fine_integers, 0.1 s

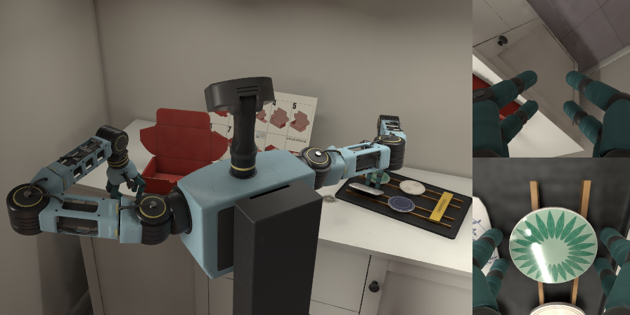R 266 -726 22, 0 0 -100, 44 -90 0, 98, tips 19 -57 131, 19 57 131, -19 57 131, -19 -57 131. L 392 190 172, 14 -17 -98, 3 99 -17, 28, tips 19 22 131, 19 -22 131, -19 -23 131, -19 22 131. Base. Camera -848 548 1056, 74 -44 -51, -50 -87 1
26575,-72605,2188,-30576,-7122,20,9832,1850,-5738,13135,1857,5714,13105,-1857,5712,13131,-1857,-5736,13123,39237,19017,17229,242,29893,-2570,2800,1864,2232,13080,1857,-2188,13069,-1857,-2254,13126,-1857,2153,13086,0,0,0

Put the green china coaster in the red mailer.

26522,-72656,1937,-30600,-7128,-5,9831,1853,-5746,13138,1857,5707,13162,-1857,5719,13155,-1857,-5739,13151,39240,19006,17226,241,29890,-2574,2776,1865,2323,13068,1857,-2193,13075,-1857,-2200,13047,-1857,2114,13073,2,8,2
